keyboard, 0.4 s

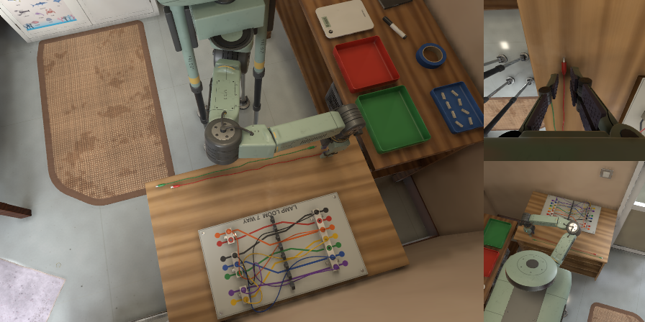R 299 1000 377, 0 100 0, 23 0 -97, 21. Base. Camera 1038, 0 95 32, 100 0 0

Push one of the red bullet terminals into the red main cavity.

> f19 s1 x7
